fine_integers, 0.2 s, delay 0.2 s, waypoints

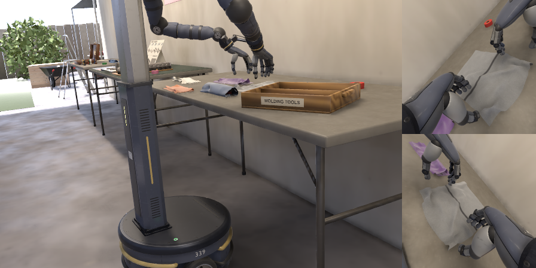R 466 -83 882, -3 5 -100, 90 44 0, 56, tips 15 12 124, 21 82 125, 4 82 125, -12 83 122, -28 85 110. L 493 106 885, -2 -5 -100, -90 43 0, 56, tips 15 -11 124, 21 -82 125, 4 -82 125, -13 -83 121, -28 -85 110. Base. Camera -614 -1568 1086, 44 86 -25, 88 -47 -8
46633,-8281,88193,-16368,-26189,-421,5578,1502,1153,12432,2119,8229,12525,399,8232,12498,-1230,8285,12168,-2766,8521,10952,49322,10647,88491,16460,-26211,483,5619,1469,-1106,12432,2103,-8217,12535,387,-8233,12524,-1268,-8293,12144,-2765,-8514,10966,0,0,0

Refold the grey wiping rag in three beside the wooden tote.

49859,-8392,90768,-18182,-25008,-476,5606,1505,1187,12431,2115,8201,12526,401,8156,12501,-1226,8146,12171,-2754,8456,10953,51563,11195,90960,18127,-25058,561,5608,1471,-1149,12431,2101,-8238,12536,390,-8158,12529,-1266,-8254,12146,-2759,-8548,10968,-1,0,-3
